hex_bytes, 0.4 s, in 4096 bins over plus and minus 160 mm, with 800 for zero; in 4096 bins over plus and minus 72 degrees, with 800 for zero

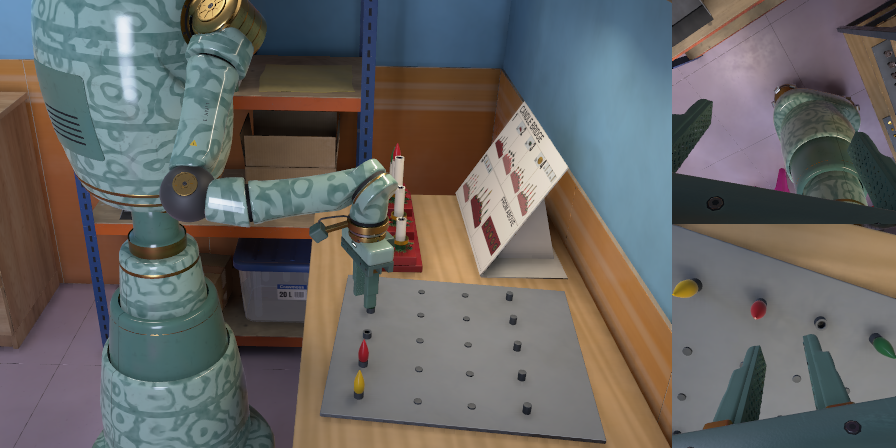R 61 710 1085, 0 100 1, -40 -1 92, 32. L -298 578 1891, 1 100 0, 73 0 -69, 110. Base. Camera 849, 1 47 88, 100 -1 0

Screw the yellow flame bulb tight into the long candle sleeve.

A0346194F801804796B5F7FC800800800800800000800800800
